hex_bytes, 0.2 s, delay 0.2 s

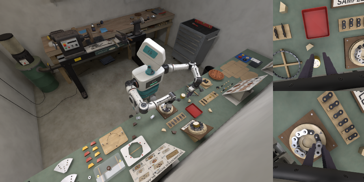R 327 1159 638, 0 100 0, -20 0 -98, 23. L 588 1088 772, -1 100 0, -84 0 -55, 32. Base. Camera 2095, -1 79 61, 100 1 0

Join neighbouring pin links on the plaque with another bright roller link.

8027FE822800800800DBC800800800800800800BFF800800800
